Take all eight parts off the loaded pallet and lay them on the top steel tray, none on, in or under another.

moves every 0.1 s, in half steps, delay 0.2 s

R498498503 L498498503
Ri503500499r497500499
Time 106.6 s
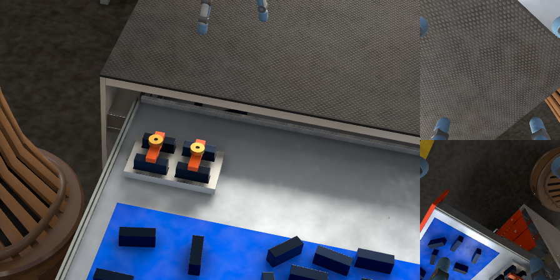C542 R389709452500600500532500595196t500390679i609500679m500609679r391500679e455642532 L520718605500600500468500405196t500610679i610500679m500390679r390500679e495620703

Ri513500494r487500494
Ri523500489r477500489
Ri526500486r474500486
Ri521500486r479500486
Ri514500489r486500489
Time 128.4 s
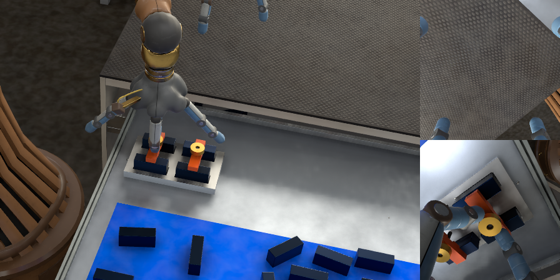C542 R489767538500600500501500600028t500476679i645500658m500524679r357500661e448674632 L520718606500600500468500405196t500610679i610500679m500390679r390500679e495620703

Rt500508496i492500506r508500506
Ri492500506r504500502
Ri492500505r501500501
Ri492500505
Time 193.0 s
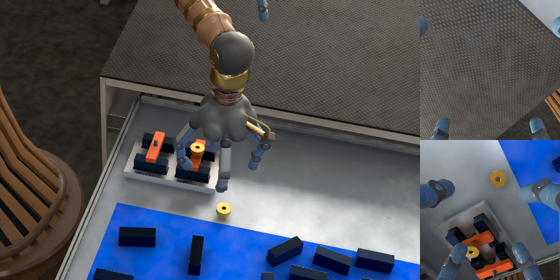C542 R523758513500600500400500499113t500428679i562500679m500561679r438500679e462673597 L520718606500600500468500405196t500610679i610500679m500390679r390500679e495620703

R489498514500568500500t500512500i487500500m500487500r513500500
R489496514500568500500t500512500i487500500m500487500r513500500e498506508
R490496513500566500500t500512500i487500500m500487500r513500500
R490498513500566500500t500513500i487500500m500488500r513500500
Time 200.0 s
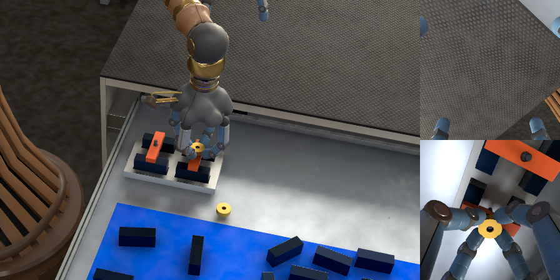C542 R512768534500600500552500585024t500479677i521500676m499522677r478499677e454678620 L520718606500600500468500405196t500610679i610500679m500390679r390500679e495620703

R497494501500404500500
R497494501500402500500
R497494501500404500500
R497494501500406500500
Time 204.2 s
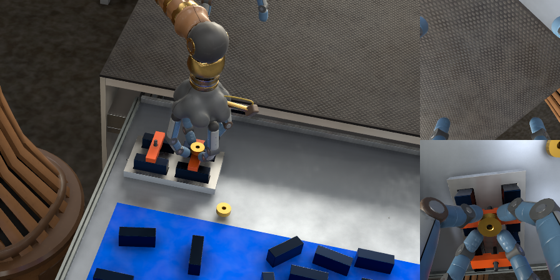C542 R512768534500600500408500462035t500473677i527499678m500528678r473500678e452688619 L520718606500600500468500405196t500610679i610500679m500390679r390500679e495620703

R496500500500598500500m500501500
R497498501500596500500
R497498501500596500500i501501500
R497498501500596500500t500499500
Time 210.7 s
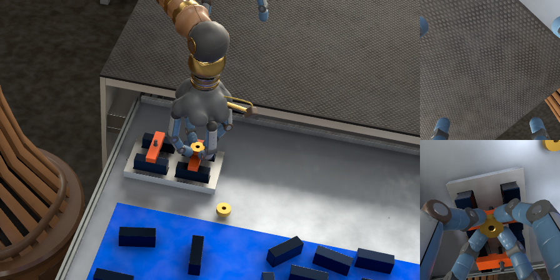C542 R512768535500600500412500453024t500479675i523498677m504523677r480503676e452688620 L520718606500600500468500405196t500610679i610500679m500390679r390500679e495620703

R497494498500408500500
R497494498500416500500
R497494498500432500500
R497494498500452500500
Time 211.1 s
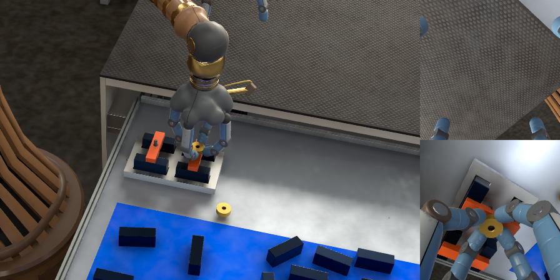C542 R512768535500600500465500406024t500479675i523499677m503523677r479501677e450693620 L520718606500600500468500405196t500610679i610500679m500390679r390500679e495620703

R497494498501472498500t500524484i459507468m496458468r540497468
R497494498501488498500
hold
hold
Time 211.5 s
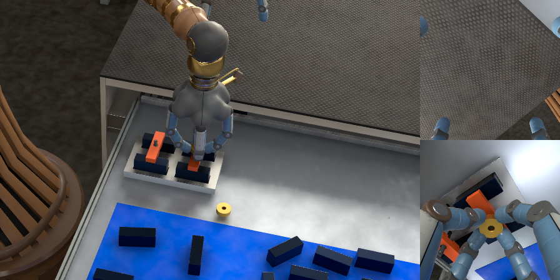C542 R512768535500600500503500400024t500479676i523500677m502523677r479501677e450696619 L520718606500600500468500405196t500610679i610500679m500390679r390500679e495620703

Rt500519488i467503478m497467478r532498478
Rt500507497i488501494m499488494r512499494
R498494499t500499500i500499500m500501500r500500501
Rt500499500i501500500m500501500r499500500
Rt500499499i501501499m500501499r499500499
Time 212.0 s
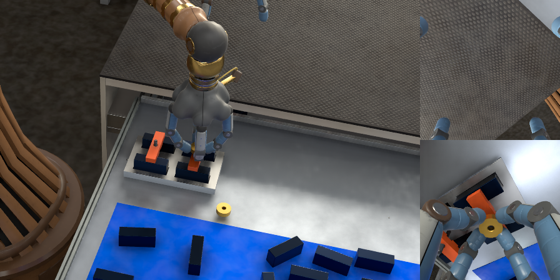C542 R512767534500600500504500400026t500478676i523501677m502524678r478501677e450696619 L520718606500600500468500405196t500610679i610500679m500390679r390500679e495620703

Ri501501499
Rt500500499
hold
R497498498500502500500
R497498498500514500500
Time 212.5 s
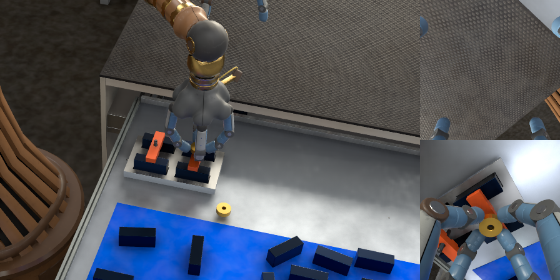C542 R512767534500600500504500400030t500476676i526501677m502526677r476501677e450695619 L520718606500600500468500405196t500610679i610500679m500390679r390500679e495620703

R498498499500530500500r502500499
R498498499500550500500
R497500498500568500500
R497500498500584500500r502499499
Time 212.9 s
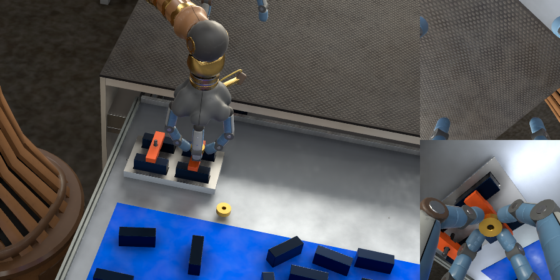C542 R512767534500600500493500400030t500476676i526501677m502525677r476501677e450694619 L520718606500600500468500405196t500610679i610500679m500390679r390500679e495620703

R497498501500592500500
R498498499500596500500e506486494
R497498498500598500500
R497500498500596500500i499500500
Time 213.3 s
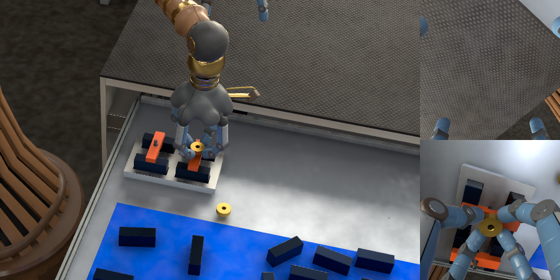C542 R512767534500600500430500428030t500476676i526501677m502525677r476501677e451690620 L520718606500600500468500405196t500610679i610500679m500390679r390500679e495620703

R497498498500596500500
R496498500500596500500
R497498501500596500500
R498498499498598499500r502499499
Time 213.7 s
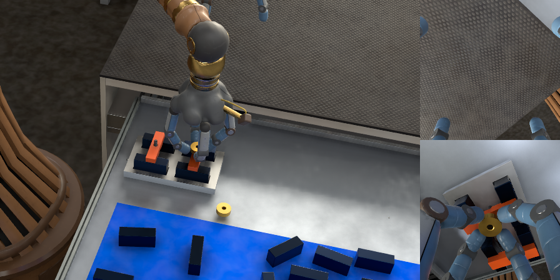C542 R512767534500600501400500494031t500475676i526501677m502525677r477501677e452686620 L520718606500600500468500405196t500610679i610500679m500390679r390500679e495620703

R497500498500598500500t500502499e504494493
R497498498500596500500
R497498498500592500500
R497498498500592500500
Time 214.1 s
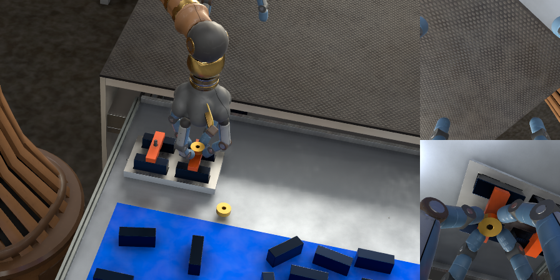C542 R512767534500600500423500563031t500475676i526501677m502525677r477501677e453682620 L520718606500600500468500405196t500610679i610500679m500390679r390500679e495620703

R496498500500592500500
R496498500500592500500t500502499
R496498500500592500500
R496498500500592500500e505496491
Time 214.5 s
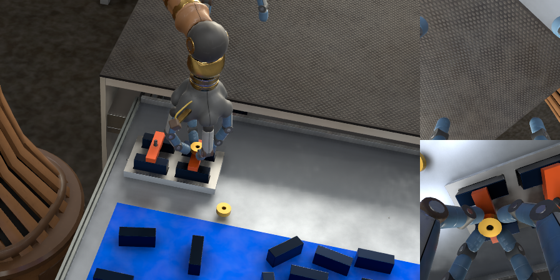C542 R512767534501600500482500598031t500475676i526501677m502525677r476501677e454679620 L520718606500600500468500405196t500610679i610500679m500390679r390500679e495620703

R496498500500592500500t500503499r502498499
R496498500502592501500r503498499
R497498501502592501500
R497498501500592500500
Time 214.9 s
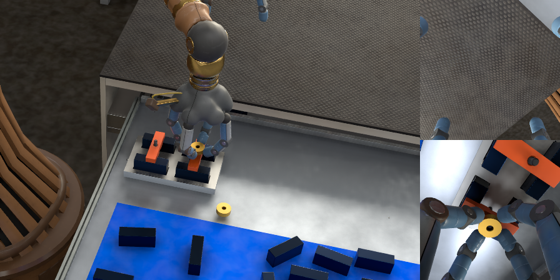C542 R512767534500600500550500586030t500476676i525501677m502525677r476501677e454677620 L520718606500600500468500405196t500610679i610500679m500390679r390500679e495620703

R497498501500592500500
R497498501500592500500r504498499e502502492
R497498501500592500500
R496498500500592500500
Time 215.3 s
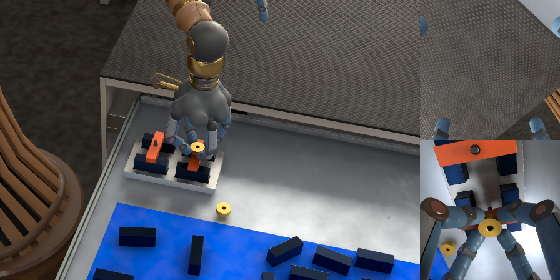C542 R512767534500600500594500533030t500476676i525501677m502525677r476501677e455674619 L520718606500600500468500405196t500610679i610500679m500390679r390500679e495620703

R496498500501592498500
R498498499501584498500r504498498
R498498499500574500500
R497498501500556500500t500502499r504498498
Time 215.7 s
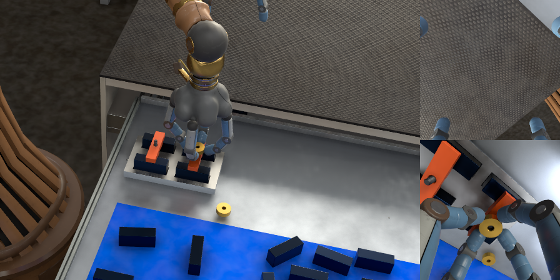C542 R512767534500600500594500465029t500477676i525501677m502526677r476501678e455673619 L520718606500600500468500405196t500610679i610500679m500390679r390500679e495620703

R497498501500538500500
R498498499500518500500
Rt500502498m499500500r505498497
R497498501501500498500
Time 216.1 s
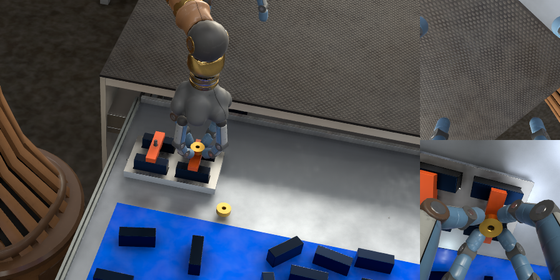C542 R512767534500600500574500433029t500477676i525501677m502526677r476500677e455672619 L520718606500600500468500405196t500610679i610500679m500390679r390500679e495620703

hold
hold
R498498499t500493504i501499502m498504502r498499501
Rt500492504i499499502r497499502
hold
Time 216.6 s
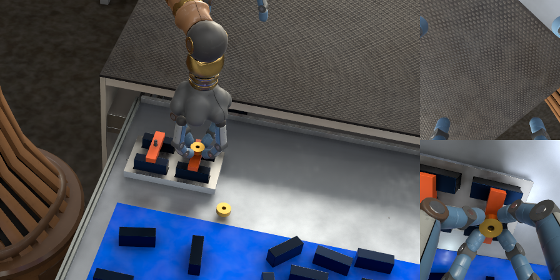C542 R512767534500600500574500432030t500477675i525501677m502526677r476500677e455671619 L520718606500600500468500405196t500610679i610500679m500390679r390500679e495620703

Rt500505498i491499495m500489495r509500496
Rt500521489i472499482m500469482r530500482
Rt500532480i458500468m500456468r544500467
Rt500528481i457501465m500457466r546501463
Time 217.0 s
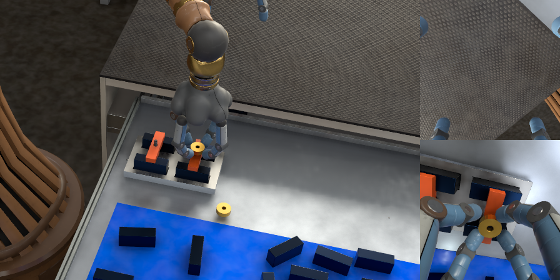C542 R512767535500600500574500432037t500471678i523500678m500528678r474500678e455671619 L520718606500600500468500405196t500610679i610500679m500390679r390500679e495620703

Ri458501466m499458468r544502465
R496494500500498500500t500526482
R497494498500484500500
R497494498500468500500m500458467
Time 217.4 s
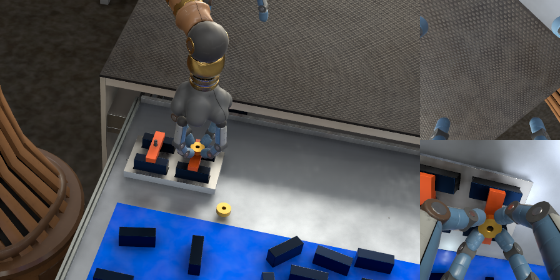C542 R512768534500600500574500433024t500479675i521500676m500522676r477499677e455671619 L520718606500600500468500405196t500610679i610500679m500390679r390500679e495620703

R497494498500448500500e502512492
R497494498500430500500
R497494498500418500500i459498467m503459468r545504464
R495494497500410500500
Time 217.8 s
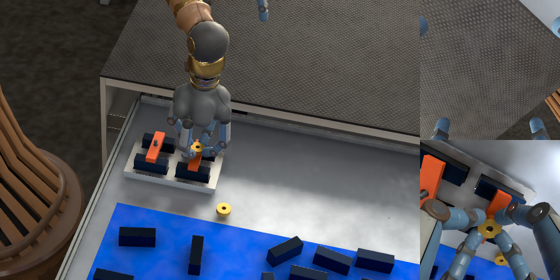C542 R512768534500600500588500452024t500479675i521501676m498522676r477498677e455672619 L520718606500600500468500405196t500610679i610500679m500390679r390500679e495620703

R497494498501408498500
R497494498500408500500e501512494
R497494498500408500500
R497494498500408500500
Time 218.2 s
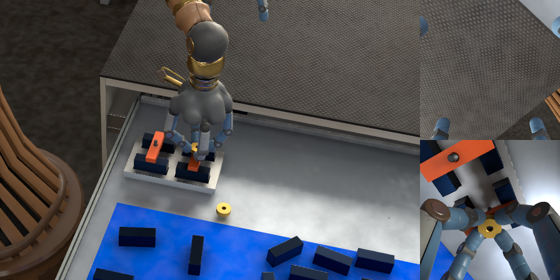C542 R512768534500600500597500525024t500479675i521500676m499522676r477499677e455673619 L520718606500600500468500405196t500610679i610500679m500390679r390500679e495620703

R498496499500408500500e500516493
R498496499500408500500
R498494499500408500500
R498494499500408500500
